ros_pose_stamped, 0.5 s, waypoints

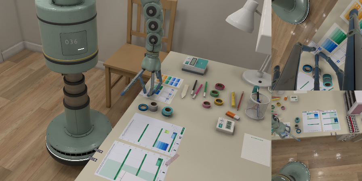R 383 297 12, 8 -8 -99, 89 45 4, 16, tips 0 -15 191, 138 -45 166, 8 12 191, -8 11 191, -138 -45 166. Camera 1366 -188 807, -75 32 -58, 36 93 4
pose: {position: {x: 0.3827, y: 0.2966, z: 0.0121}, orientation: {x: 0.524, y: 0.849, z: -0.012, w: 0.057}}
gripper: {position: 0.0165}
thumb: {thumb_x: 0.0000, thumb_y: -0.0149, thumb_z: 0.1905}
index: {index_x: 0.1383, index_y: -0.0449, index_z: 0.1657}
middle: {middle_x: 0.0084, middle_y: 0.0116, middle_z: 0.1909}
ring: {ring_x: -0.0082, ring_y: 0.0113, ring_z: 0.1909}
little: {little_x: -0.1383, little_y: -0.0449, little_z: 0.1657}

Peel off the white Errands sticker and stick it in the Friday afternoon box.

pose: {position: {x: 0.3836, y: 0.2958, z: 0.0080}, orientation: {x: 0.524, y: 0.849, z: -0.012, w: 0.057}}
gripper: {position: 0.0172}
thumb: {thumb_x: 0.0000, thumb_y: -0.0153, thumb_z: 0.1919}
index: {index_x: 0.1381, index_y: -0.0447, index_z: 0.1653}
middle: {middle_x: 0.0090, middle_y: 0.0121, middle_z: 0.1918}
ring: {ring_x: -0.0082, ring_y: 0.0119, ring_z: 0.1913}
little: {little_x: -0.1381, little_y: -0.0447, little_z: 0.1653}
